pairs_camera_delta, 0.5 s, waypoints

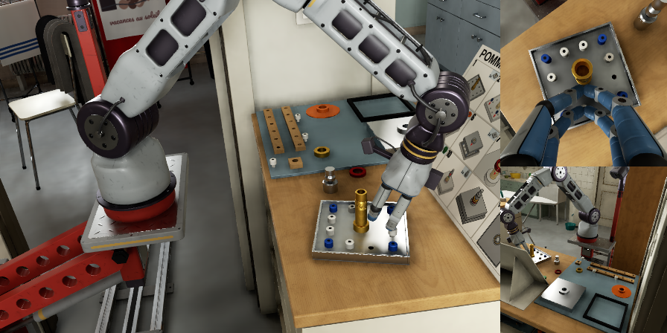R 246 93 911, -20 76 61, 50 -46 73, 0, tips 18 -5 147, 18 7 148, -18 7 147, -18 -6 147. Base. Camera 600, -11 -87 -48

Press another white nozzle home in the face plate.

position x=+0 y=+12 z=+8 rotation rx=+0.0 ry=+0.0 rz=+0.0 thumb thumb_x=+0 thumb_y=+4 thumb_z=-2 index index_x=+0 index_y=-7 index_z=-3 middle middle_x=+0 middle_y=-4 middle_z=-2 ring ring_x=+0 ring_y=+4 ring_z=-2 | base forward=+0 left=+0 turn_left=+0.0
